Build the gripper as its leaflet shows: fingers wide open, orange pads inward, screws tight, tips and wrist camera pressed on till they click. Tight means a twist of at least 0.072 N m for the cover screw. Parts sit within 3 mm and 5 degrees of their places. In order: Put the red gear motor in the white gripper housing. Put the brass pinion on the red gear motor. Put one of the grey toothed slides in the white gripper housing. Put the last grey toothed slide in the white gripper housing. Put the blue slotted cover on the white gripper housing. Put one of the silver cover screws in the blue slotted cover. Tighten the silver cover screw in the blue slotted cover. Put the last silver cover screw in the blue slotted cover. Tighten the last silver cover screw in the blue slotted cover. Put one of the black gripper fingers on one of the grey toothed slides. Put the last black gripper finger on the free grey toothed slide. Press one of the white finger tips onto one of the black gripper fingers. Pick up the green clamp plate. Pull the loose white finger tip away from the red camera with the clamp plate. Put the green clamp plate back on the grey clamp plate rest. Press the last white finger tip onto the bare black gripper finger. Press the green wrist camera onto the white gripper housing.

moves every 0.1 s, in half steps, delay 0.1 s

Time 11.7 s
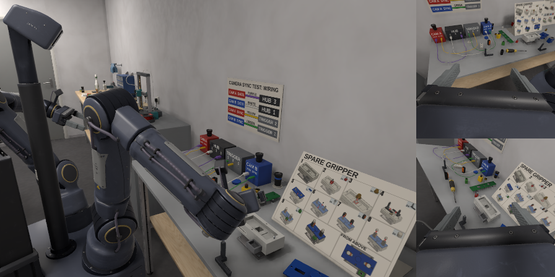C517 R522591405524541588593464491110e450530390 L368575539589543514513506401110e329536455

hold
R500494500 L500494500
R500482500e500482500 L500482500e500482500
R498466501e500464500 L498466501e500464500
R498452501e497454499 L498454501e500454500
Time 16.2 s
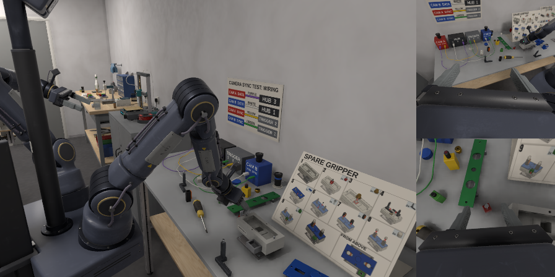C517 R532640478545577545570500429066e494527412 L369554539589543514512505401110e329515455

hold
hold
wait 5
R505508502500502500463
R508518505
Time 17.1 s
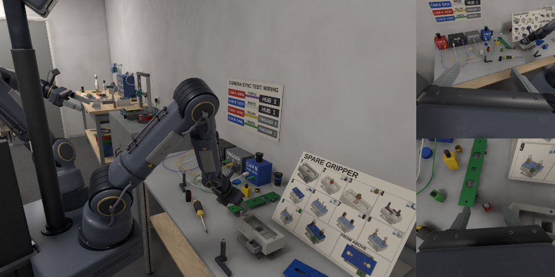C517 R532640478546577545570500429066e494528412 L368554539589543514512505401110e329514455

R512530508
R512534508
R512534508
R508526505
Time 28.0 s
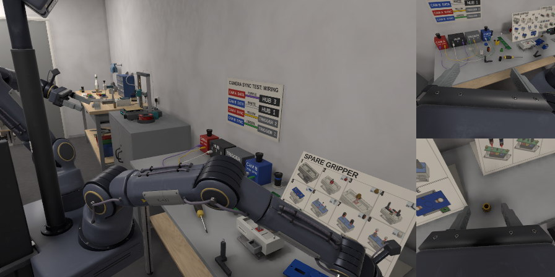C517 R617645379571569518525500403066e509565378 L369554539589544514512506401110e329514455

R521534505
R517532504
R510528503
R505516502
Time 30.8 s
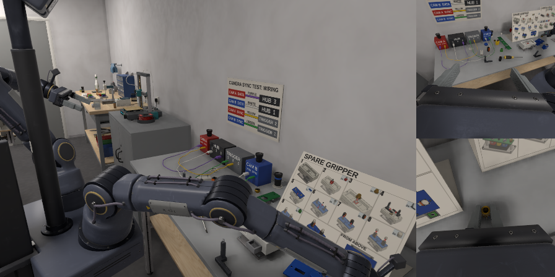C517 R623654380571568518525501403018e513577381 L369554539589544514512506401110e329514455

R487456511500498500500
R467444527499496498500
R445446546500492500500
R435432554500486500500
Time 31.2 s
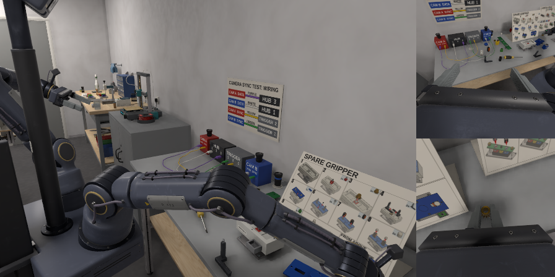C517 R620648383571568519526500403018e511569380 L369554539589544514513506401110e329514456

R437424554500482500500
R429436561500484500500
R421460570501486502500
R417476574501490502500
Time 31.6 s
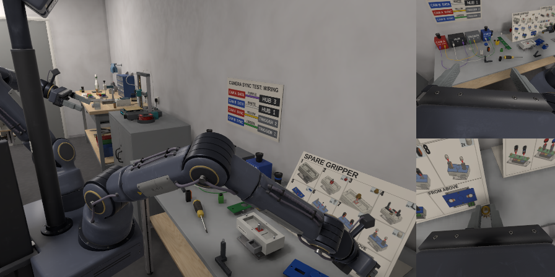C517 R606634395569568526535500407018e501550377 L369554539589544514512506401110e329514455

R414482577500492500500
R413488575500494500500
R412492578500494500500
R415494575501494502500
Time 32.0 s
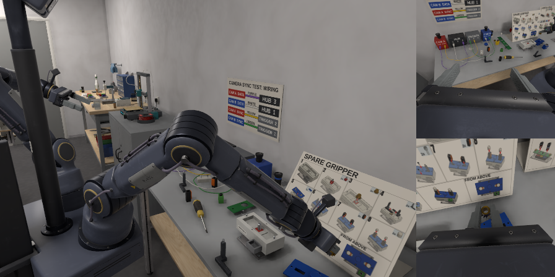C517 R588630410567568530541500409018e492539375 L369554539589544514513506401110e329514455

R415494576501494502500
R415492576e479478501
R414492577500496500500e483480506
R412492580502494499500e489482511
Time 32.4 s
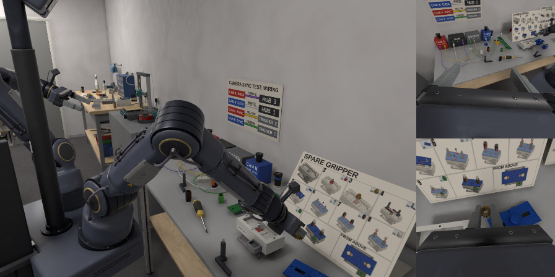C517 R570629426565568532544500410018e487534374 L369554539589544514513506401110e329514455

R417494574500494500500e494486513
R423498569500494500500e501490515
R437502555501494502500
R458510537500494500500
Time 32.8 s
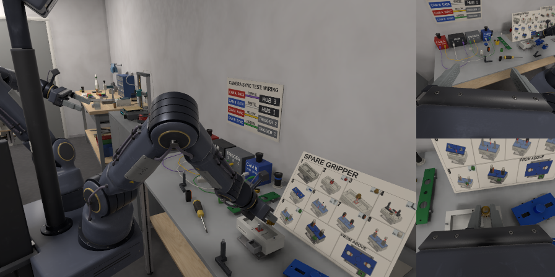C517 R553628441564568535547500412018e486531377 L368554539589543514513506401110e329514455

R476516522
hold
hold
R499500498
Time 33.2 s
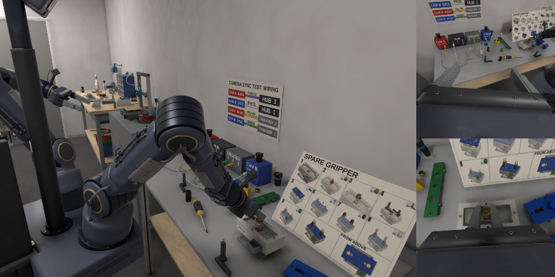C517 R547631447563568536550500413018e488533377 L369554539589543514512505401110e329514455

hold
hold
R500500500
R500502500503500501500
R500504500
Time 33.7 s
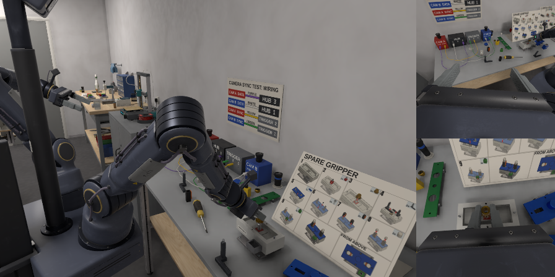C517 R547631447563568536550500413018e488533377 L369554539589543514512505401110e329514455

R498506501
R498508501
R498510501
R499510498
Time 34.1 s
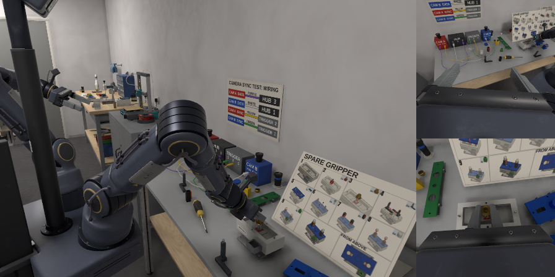C517 R547633447563568537550501413018e490535376 L369554539589543514512505401110e329514455

R499510498
R498510501
R498510501
R498510501
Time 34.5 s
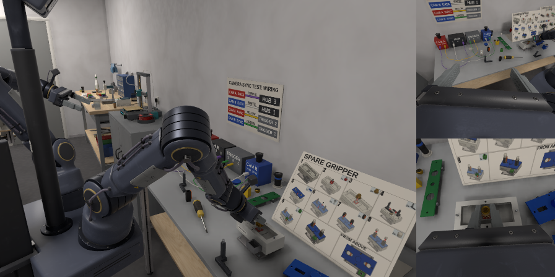C517 R547635447563568537550501413018e491538375 L369554539589543514512505401110e329514455

R498510501
R498510501
R498510501
R497510499
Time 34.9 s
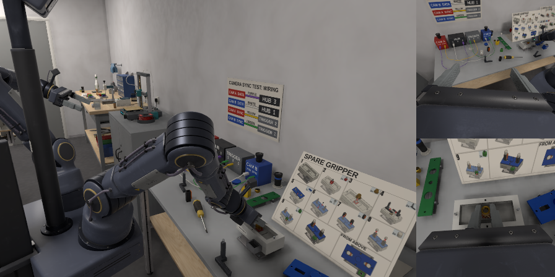C517 R547637447563568537550501413018e493541374 L369554539589543514512505401110e329514455

R499510498
hold
R498498501
hold
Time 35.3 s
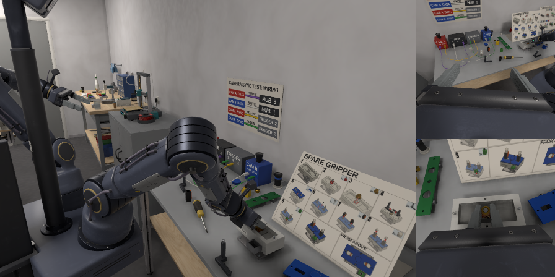C517 R547639447563568537550501413018e494543374 L368554539589543514512505401110e329514455

hold
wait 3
R499498498500500500515
R499498498500500500513
hold
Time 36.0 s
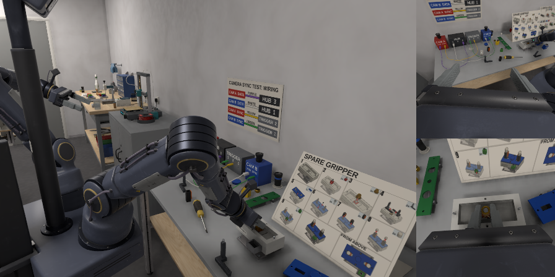C517 R547639447563568537550501413018e494542374 L369554539589543514512505401110e329514455

hold
R498500501
hold
hold
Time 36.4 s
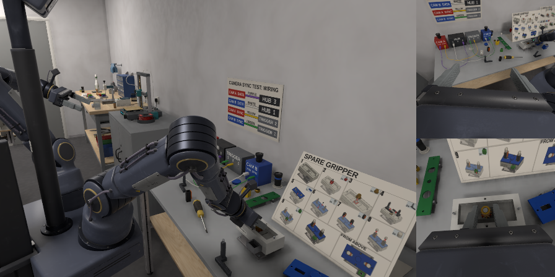C517 R547639447563568537550501413031e494542374 L369554539589543514512505401110e329514455

hold
hold
hold
R500500500
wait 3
R494480507500500500535
R489462515
R475450535498502501500
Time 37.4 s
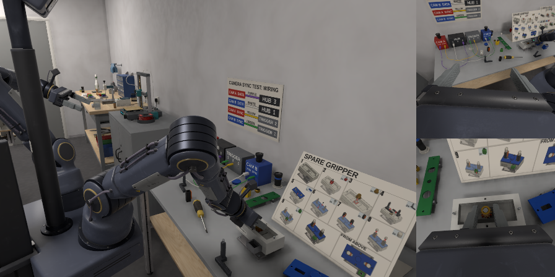C517 R547638447563568537550501413031e494541374 L369554539589544514512506401110e329514455

R461448555
R451450574498504501500
R450454585497506503500
R456464593498506505500
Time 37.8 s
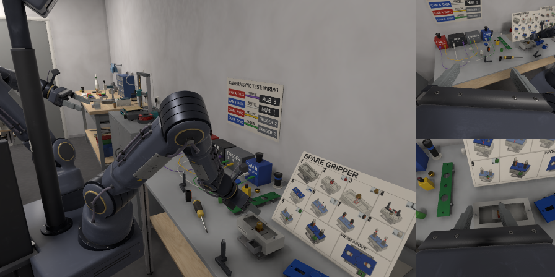C517 R540628458563569535548501412062e490531385 L368554539589543514513506401110e329514455

R461474596498508505500
R454486594498508505500
R443492594498506505500e545528575
R437498588e542534578
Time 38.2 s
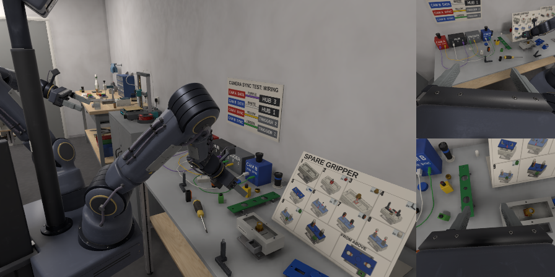C517 R530622478563572530543501410066e495530400 L369554539589543514513506401110e329514455

R432500587499502503500e535534589
R430502586498502501500e526534597
R427502585499504503500e517534603
R426504583
